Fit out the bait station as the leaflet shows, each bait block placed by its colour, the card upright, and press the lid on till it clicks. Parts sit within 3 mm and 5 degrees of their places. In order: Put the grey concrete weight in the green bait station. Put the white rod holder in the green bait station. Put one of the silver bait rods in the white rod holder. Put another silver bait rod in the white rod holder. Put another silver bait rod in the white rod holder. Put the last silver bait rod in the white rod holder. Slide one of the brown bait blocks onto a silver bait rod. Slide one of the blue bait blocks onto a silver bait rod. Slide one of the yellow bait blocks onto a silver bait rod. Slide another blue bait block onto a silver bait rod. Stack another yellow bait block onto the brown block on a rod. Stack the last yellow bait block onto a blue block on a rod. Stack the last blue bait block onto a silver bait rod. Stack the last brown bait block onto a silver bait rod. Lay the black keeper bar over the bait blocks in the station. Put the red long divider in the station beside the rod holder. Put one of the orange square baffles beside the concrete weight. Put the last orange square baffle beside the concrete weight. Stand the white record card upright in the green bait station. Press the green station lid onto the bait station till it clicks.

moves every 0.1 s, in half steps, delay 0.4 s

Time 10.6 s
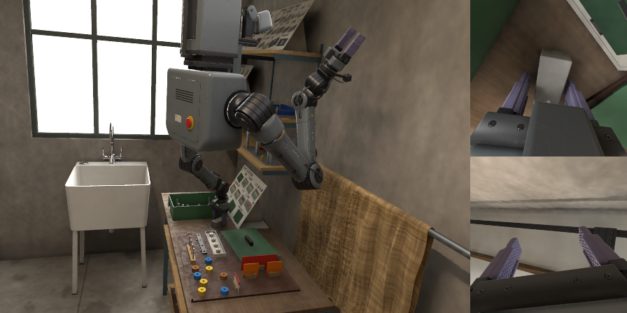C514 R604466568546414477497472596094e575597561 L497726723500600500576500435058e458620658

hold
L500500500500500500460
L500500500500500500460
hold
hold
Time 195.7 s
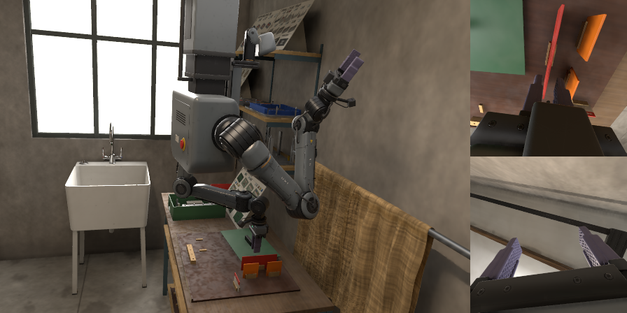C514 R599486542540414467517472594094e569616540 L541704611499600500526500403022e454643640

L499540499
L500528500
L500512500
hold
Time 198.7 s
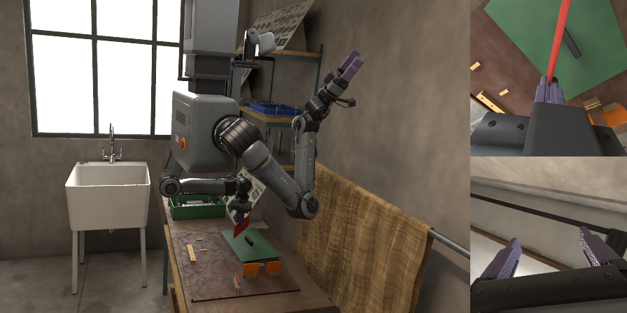C514 R599486542540414468517472595094e569616540 L521698666500600499593500464003e438639627

L459494591501436501500e535508508
L459492588501436501500e530508518
L457490586503434500500e527508532
L457490586501434499500
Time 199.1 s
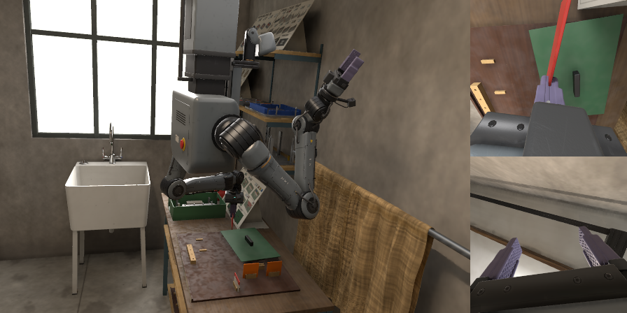C514 R599486542540414468517472595094e569616540 L511696687500600498599500514003e445641626

L456492590501436501500
L454490592501436501500
L451490592501436501500
L449494589500436500500
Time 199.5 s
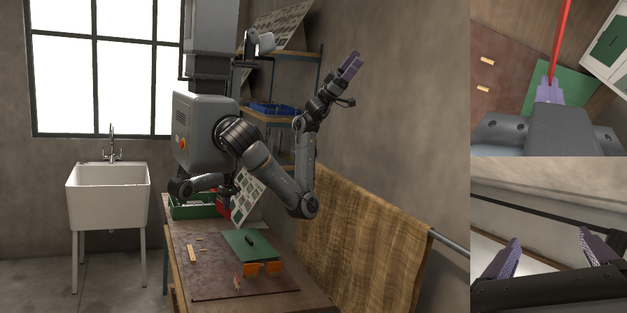C514 R599486542540414468517472595094e569616540 L501695706501600499580500560003e452643631

L446498591500438500500
L443498594501440501500
L442500593501444501500
L439502593501448501500
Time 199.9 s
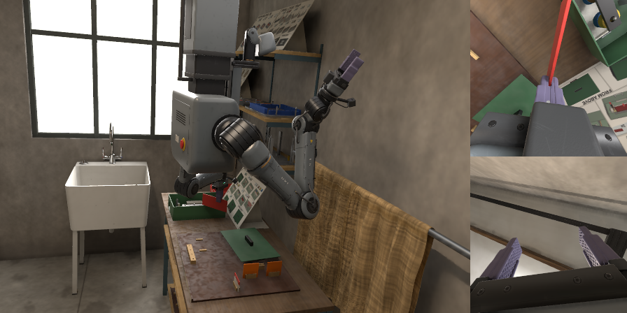C514 R599486542540414468517472595094e569616540 L490693726501600499542500591003e458643644

L439508593501452501500
L440520591501458501500
L443532583501466501500
L458536558501476501500
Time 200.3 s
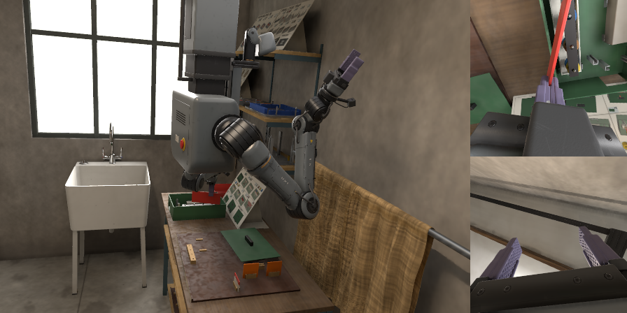C514 R599486542540414468517472595094e569616540 L477693747501600499499501600003e463640661

L476534533501488501500
L491524514501496501500
hold
L500500500
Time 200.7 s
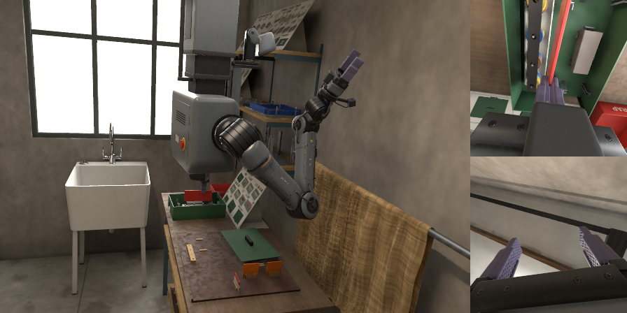C514 R599486542540414467517472594094e569616540 L465699764501600499472501596003e468633678

hold
hold
hold
L503506503
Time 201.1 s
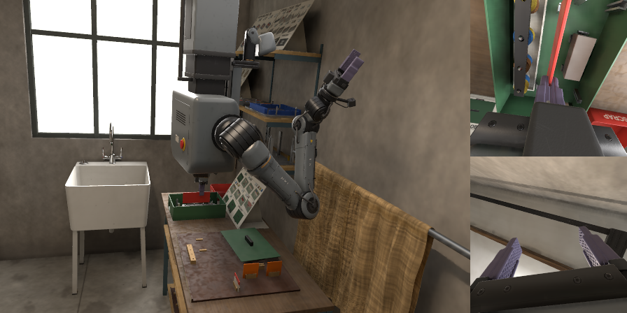C514 R599486542540414467517472594094e569616540 L464702766500600500470500595003e470632680

L504514504500500497500
L504516504
L501514501
L501516501
L501516501
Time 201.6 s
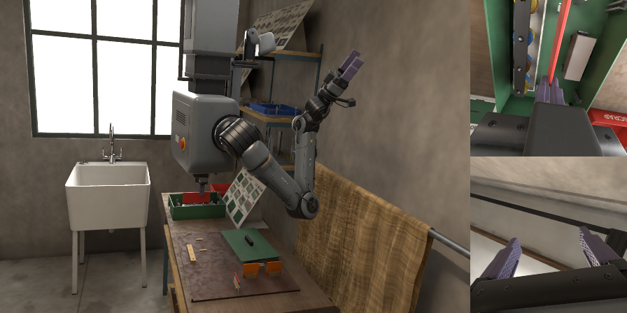C514 R599486542540414467517472594094e569616540 L465703766501600500470500595003e470631680

L500510500
hold
L500500500
hold
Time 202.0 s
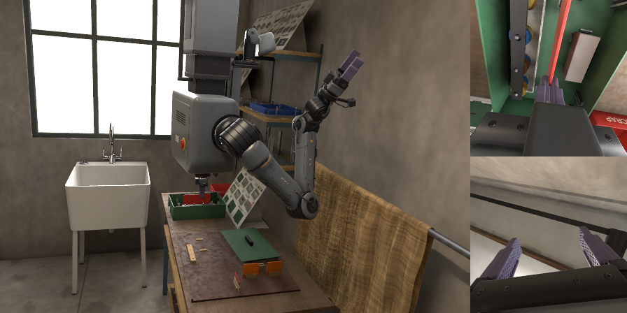C514 R599486542540414467517472594094e569616540 L465707766501600500470501595003e472630682

hold
hold
L500512500
L499526499
L499536499
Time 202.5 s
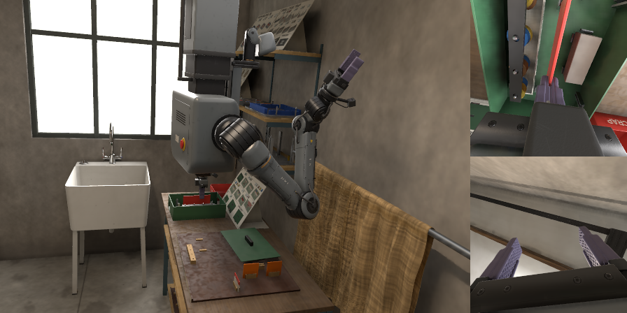C514 R599486542540414467517472594094e569616540 L465708766501600500470501595003e472630682

L499538501
L500530503
L501520501500500500514
L501510501500500500512
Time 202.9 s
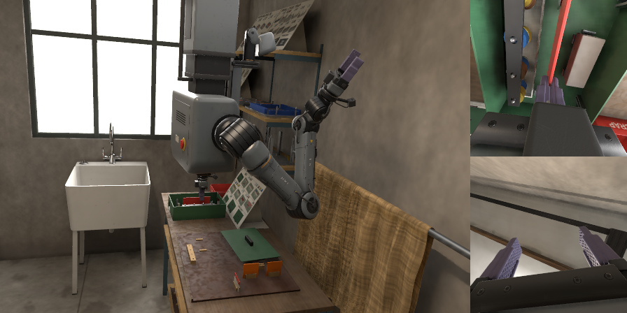C514 R599486542540414467517472594094e569616540 L465713766502600500470501595003e472629683

hold
hold
hold
hold
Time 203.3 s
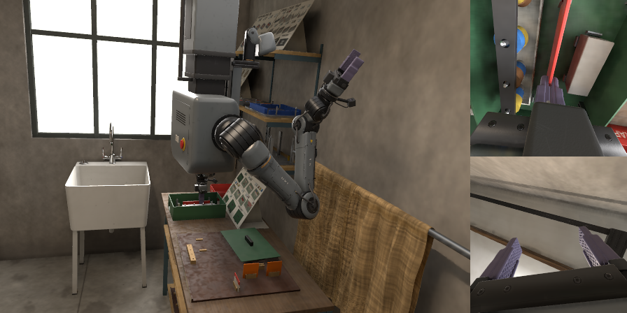C514 R599486542540414467517472594094e569616540 L465717766502600499470501595003e472628685

hold
hold
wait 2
L500476497
L503450494501502501500
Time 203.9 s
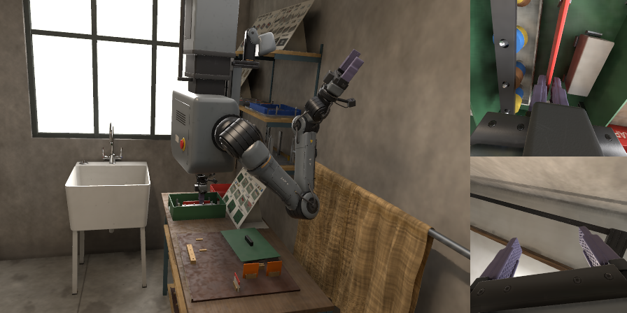C514 R599486542540414467517472594094e569616540 L465718767502600499470501595015e472628686

L511436479501508501500
L524434458500514500507
L539456433497522500500
L550480415497532500500
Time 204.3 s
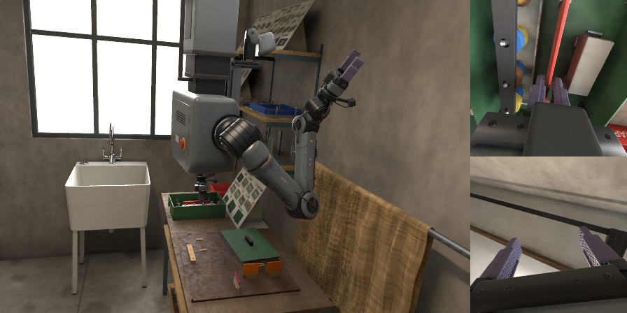C514 R599486542540414467517472594094e569616540 L465714766501600500470500595015e473630682

L554496406499540499500
L556500404499544499500
L554502406499546501500
L551502406499550501500
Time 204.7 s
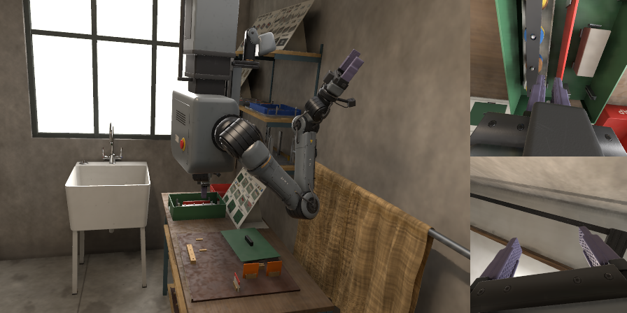C514 R599486542540414467517472594094e569616540 L471702756501600500483500599021e469638667

L549500403499554499500
L546500403499556499500
L547500404500558500500
L549498403500560500500
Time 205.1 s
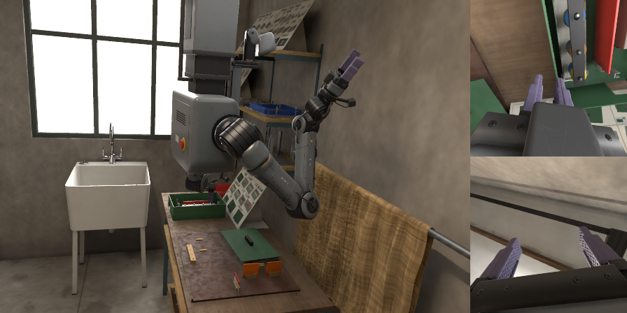C514 R599486542540414467517472594094e569616540 L482702738501600500512500599022e465642652

L546500403497560500500
L543502402497562500500
L542500404500562500500
L542500404500562500500
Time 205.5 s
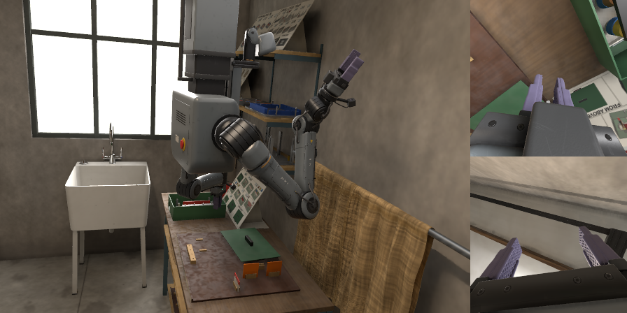C514 R599486542540414467517472594094e569616540 L494702714500600500557500582022e455643632

L541500407499562499500
L541500407499562499500
L537500405499562499500
L534500408500564500500
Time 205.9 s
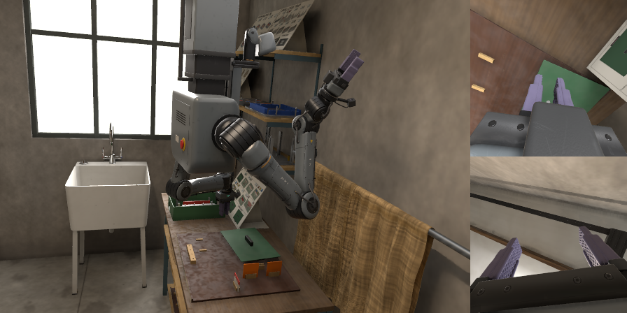C514 R599486542540414467517472594094e569616540 L504702692499600500589501546022e445640624

L537500405500564500500
L539500404499562499500
L536500401499560499500
L533500401499560499500
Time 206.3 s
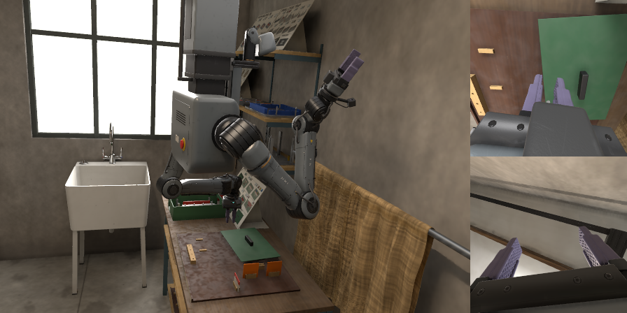C514 R599486542540414467517472594094e569616540 L513702671499600499600501500022e435638626

L532498402499558501500e513506534
L532498399499556501500
L532500399499552499500
L532502399499550499500
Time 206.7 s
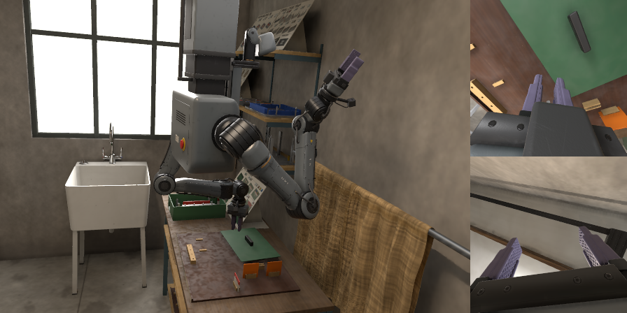C514 R599486542540414467517472594094e569616540 L521702649499600500589500454022e432638636

L533502401500546500500
L533502404500542500500
L530502403499538501500
L526506405499534501500
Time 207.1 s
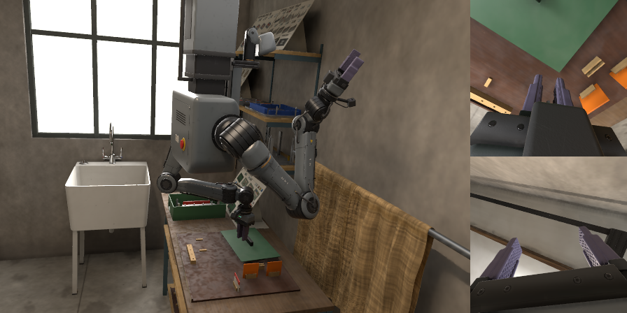C514 R599486542540414467517472594094e569616540 L527702626499600500562500421022e439640643

L520512424499524499500
L512516451499514499500
L505512476
hold
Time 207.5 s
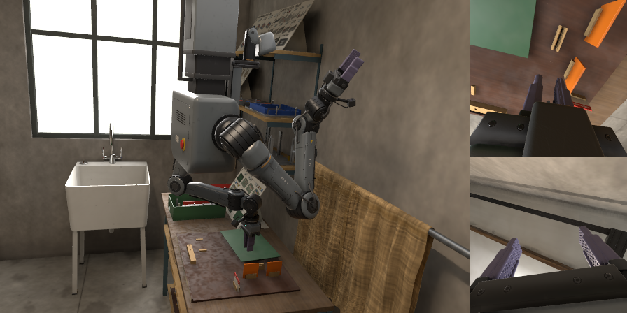C514 R599486542540414467517472594094e569616540 L534702604499600500534501406022e453643642

hold
L500500503500500500500
L501502501
L501512501
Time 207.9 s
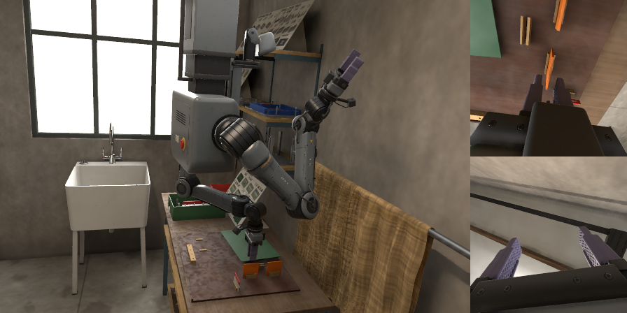C514 R599486542540414467517472594094e569616540 L536705594499600500525500403022e457643640

L501526501
L501540501
L500546500
L500540500
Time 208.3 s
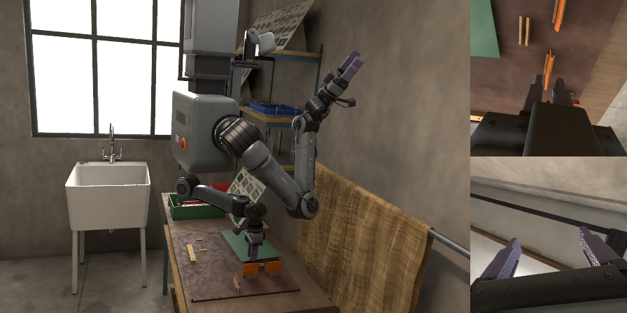C514 R599486542540414467517472594094e569616540 L536705594499600500525500403022e458643640

L499528501
L499514501
hold
hold
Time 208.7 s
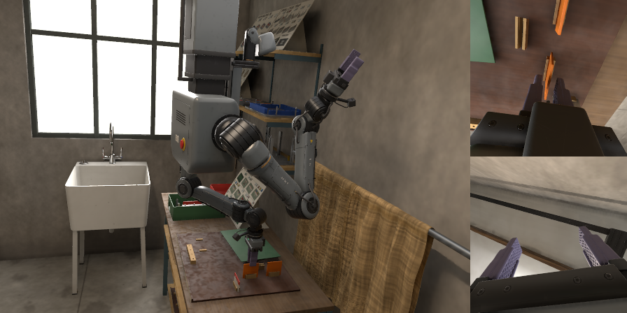C514 R599486542540414467517472594094e569616540 L536714594499600500525500403022e459643640

L500500500500500500478
hold
hold
hold
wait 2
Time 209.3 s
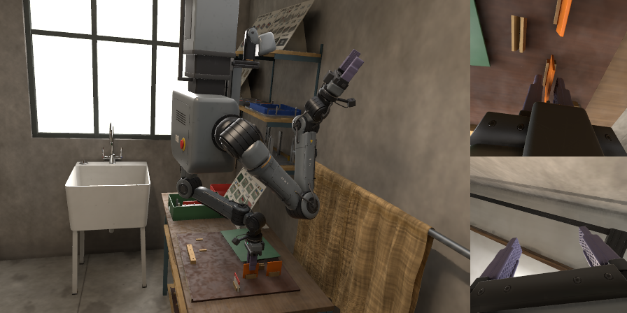C514 R599486542540414467517472594094e569616540 L536717595499600500525500403022e459643640

hold
hold
L500478500
L498456504
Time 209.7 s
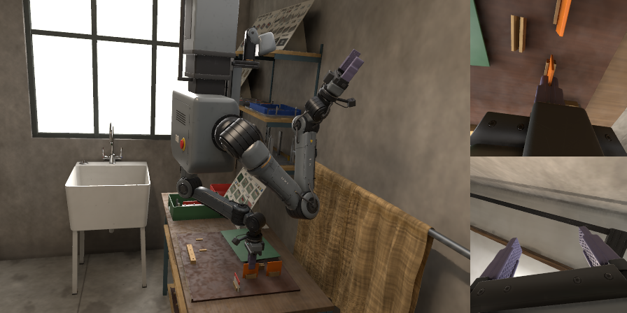C514 R599486542540414467517472594094e569616540 L536717594499600500525500403003e459643640

L498442521500496500500
L496442542501494501500
L493456569500492500500
L487476592500488500500
L482488604501484501500
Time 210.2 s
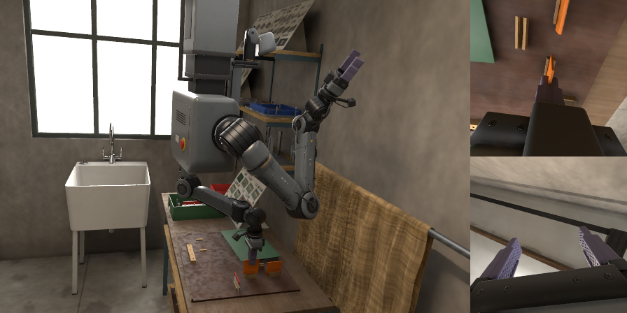C514 R599486542540414468517472595094e569616540 L536709596499600500526500403003e456643641

L484492606501482501500
L482492604501482499500
L478492603501480499500
L474492601500478500500
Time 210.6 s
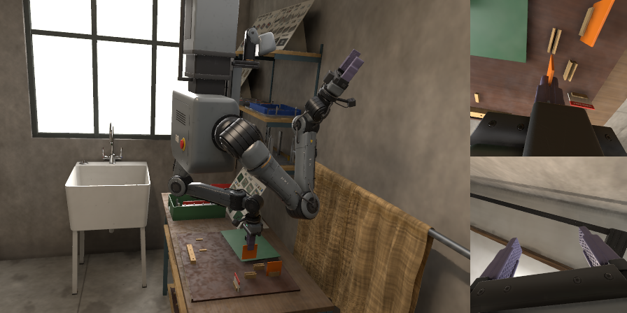C514 R599486542540414468517472595094e569616540 L533702615499600499535500406003e446642641

L474492598500478500500
L472492600503476500500
L472492602503474500500
L468494601500474500500
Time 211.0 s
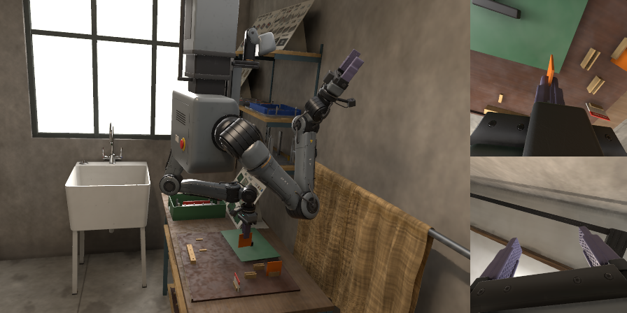C514 R599486542540414468517472595094e569616540 L528700638499600499549499413003e437640635

L464496599500472500500
L461494599501472501500
L458492599501472501500
L454494595501470501500
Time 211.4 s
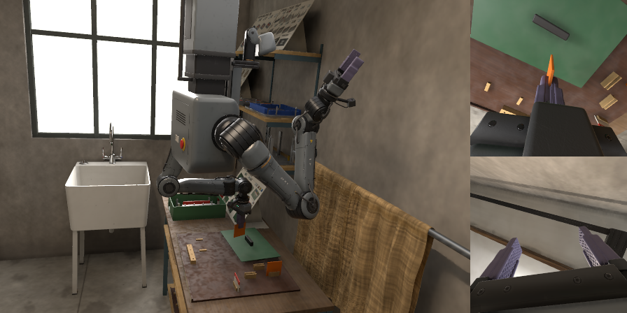C514 R599486542540414468517472595094e569616540 L522698661500600499564499423003e437639626

L450494590501470501500
L447494590501470499500
L446494591501470499500
L447494590501470501500
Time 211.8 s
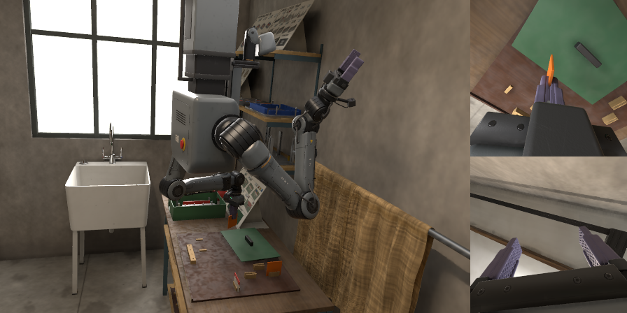C514 R599486542540414468517472595094e569616540 L512697682499600499579500439003e445640620

L446490591501470501500
L440492588500470500500
L436496584500470500500
L436494581501472501500
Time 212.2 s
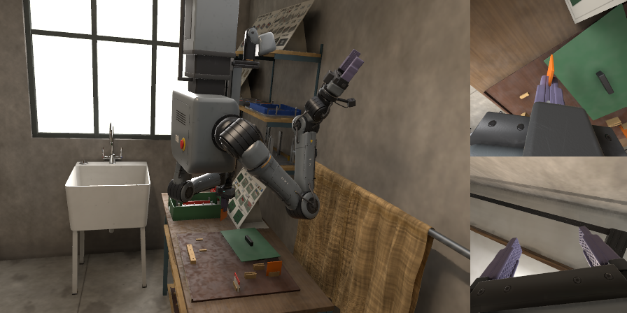C514 R599486542540414468517472595094e569616540 L500696702500600499591500459003e454642623

L433492581501472501500
L432494580500472500500
L431496578500474500500
L428498578501476501500
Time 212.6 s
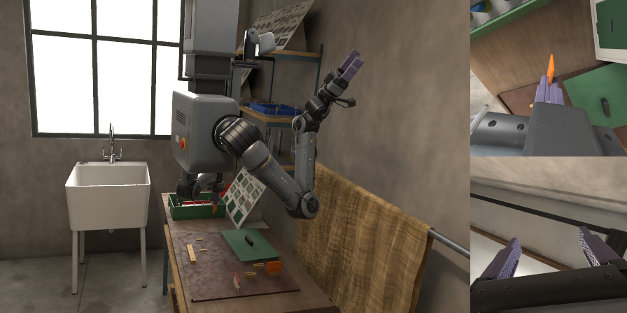C514 R599486542540414468517472595094e569616540 L485694721500600499598500480003e460643634

L424498577501476501500
L420496572501478501500
L418494568501480501500
L417492566500480500500
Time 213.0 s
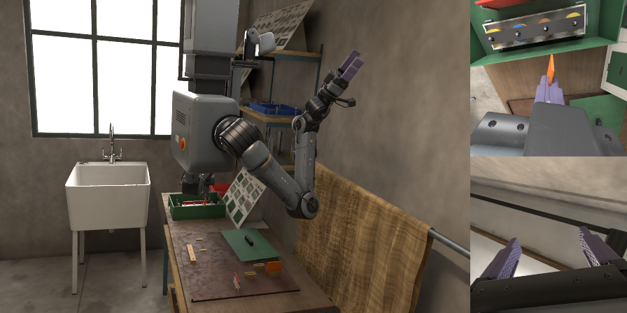C514 R599486542540414468517472595094e569616540 L470693739500600499600500500003e462643648

L417488564500480500500
L414488563501484501500
L413496562501486501500
L426518553501488501500
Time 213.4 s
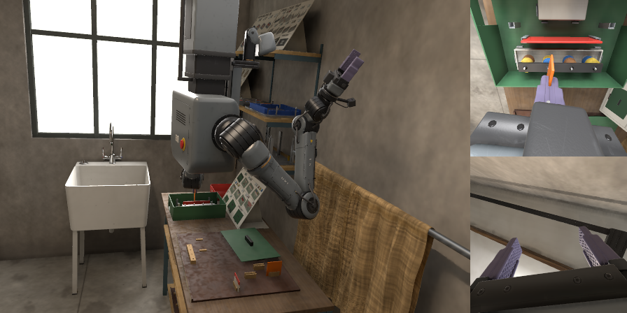C514 R599486542540414468517472595094e569616540 L452692754500600499599500517003e460639664

L445538541501492501500
L470548520501496501500
L490548507
L501532499500500500500
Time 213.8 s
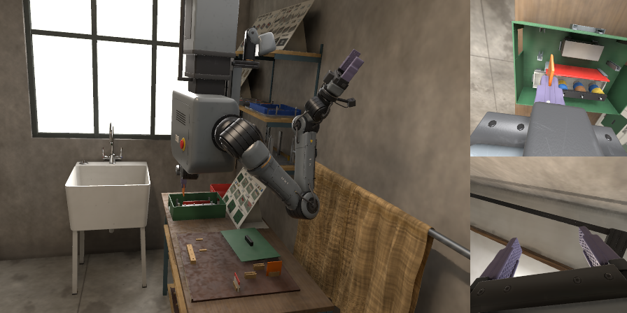C514 R599486542540414467517472594094e569616540 L433692768500600499596500528003e454632679

hold
hold
L500500500
L500502500
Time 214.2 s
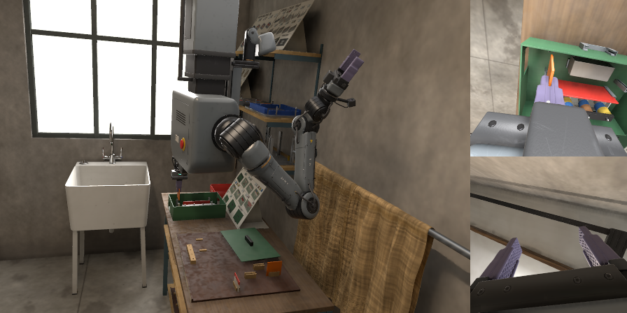C514 R599486542540414468517472595094e569616540 L430702770500600499595500530003e452629684

L497508506
L497516508
L497518506
L499518501
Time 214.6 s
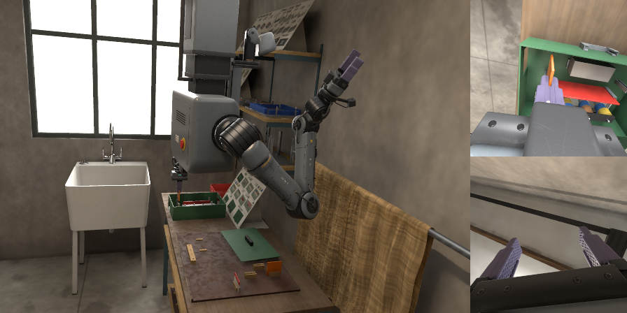C514 R599486542540414467517472594094e569616540 L430702771500600499596500530003e452629684

L499520499
L501520499
L501512499
L501504499500498500500
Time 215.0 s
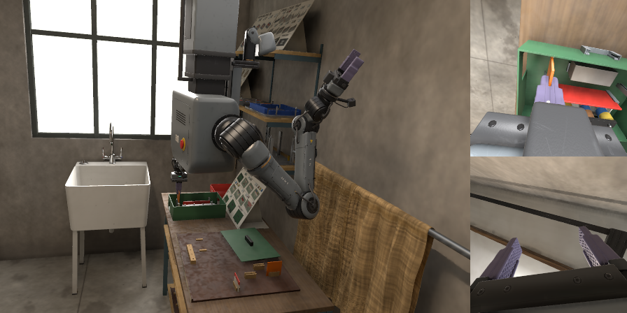C514 R599486542540414467517472594094e569616540 L429706772500600499596500530003e452627687

hold
L500500497500500500500
hold
hold
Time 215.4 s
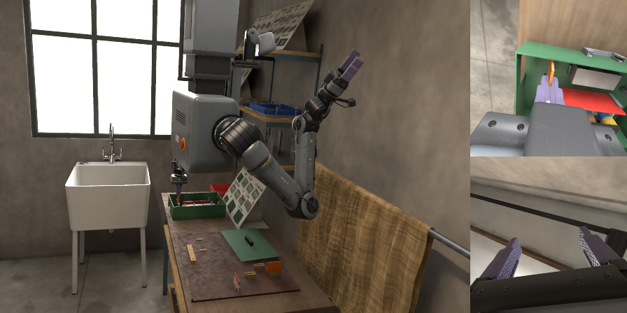C514 R599486542540414467517472594094e569616540 L429708772500600500595500530003e452627687

L500512500
L500526500
L500534500
L500536500
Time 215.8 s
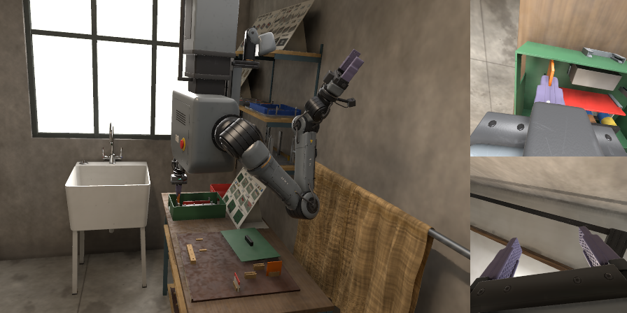C514 R599486542540414467517472594094e569616540 L429708772500600500595500530003e452627687

L500530500
L500520500500500500514
L500510500500500500512
hold
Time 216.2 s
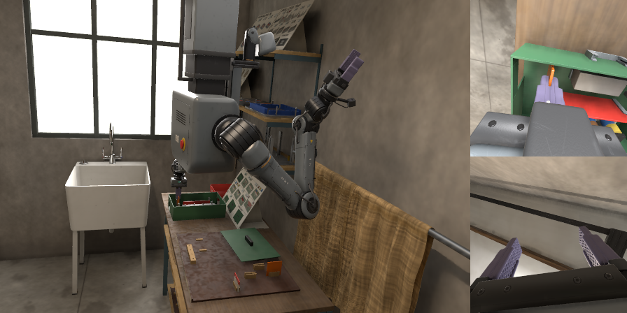C514 R599486542540414467517472594094e569616540 L429715772500600500595500530003e451624690

hold
L500500500
hold
hold
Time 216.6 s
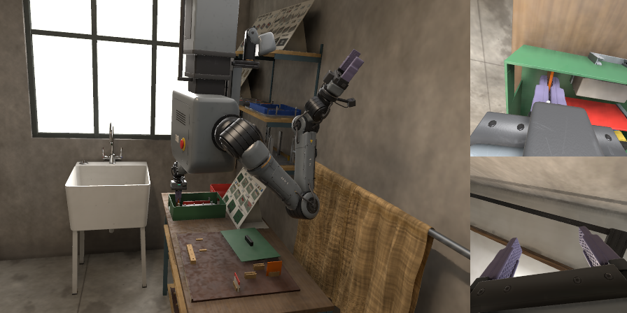C514 R599486542540414467517472594094e569616540 L429718772500600499595500530017e450622693

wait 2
L500474503
L503448500
L520436487500504500500
L542438466500506500507
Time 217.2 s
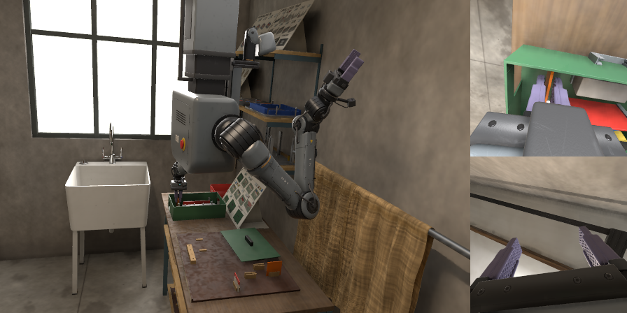C514 R599486542540414467517472594094e569616540 L429718772500600500595500530015e450622692

L567460449499510499500
L583484439497514500500
L587494432499516501500
L587498429500518500500
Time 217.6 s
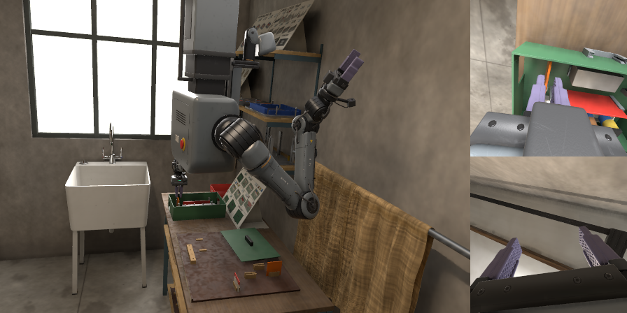C514 R599486542540414467517472594094e569616540 L432706770500600500596500529015e454631681

L587502427499520499500
L586504425499522499500
L585502424499524499500
L583502422499524499500
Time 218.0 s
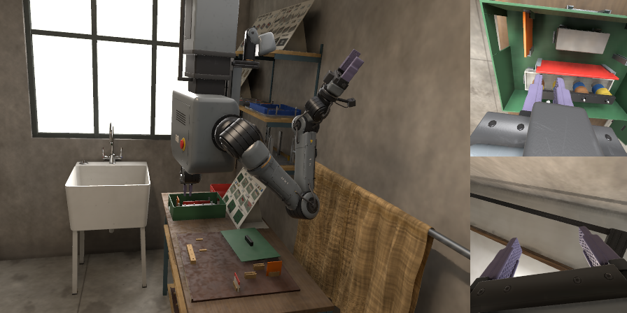C514 R599486542540414467517472594094e569616540 L449702757499600500598501518022e460639664

L581502422500524500500
L576502421500526500500
L575500419499526499500
L575498419499526499500
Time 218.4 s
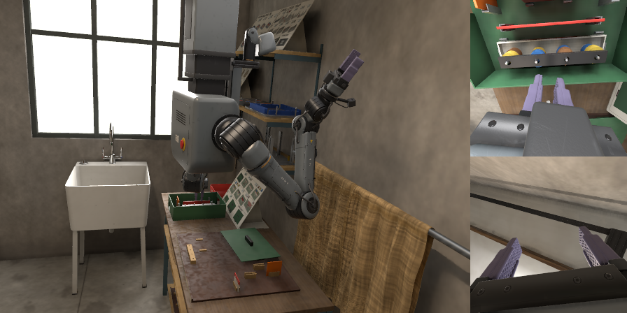C514 R599486542540414467517472594094e569616540 L468702740500600500600500501022e463643647

L575498419499528499500
L574498418499530501500
L572498416500530500500
L569500416499528499500
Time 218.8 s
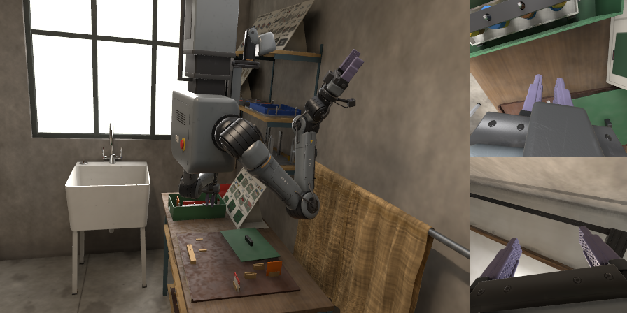C514 R599486542540414467517472594094e569616540 L485702722500600500598500481022e460643632

L567502416499528499500
L565502420500530500500
L565500420500530500500
L567500419499530499500
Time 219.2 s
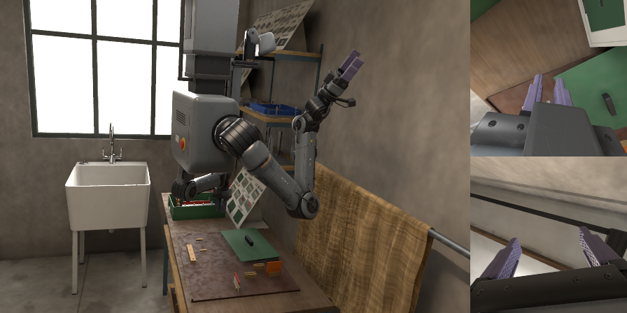C514 R599486542540414467517472594094e569616540 L502702703499600500592501460022e452642625

L564500413499528499500
L561500410499528499500
L561500407499528499500
L564500407500528500500
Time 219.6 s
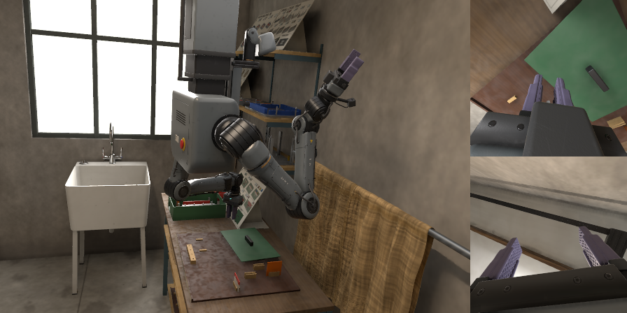C514 R599486542540414467517472594094e569616540 L516702685499600500580501440022e446641626

L560500409499526501500
L556500410497526500500
L556500407499526499500
L553500404500524500500
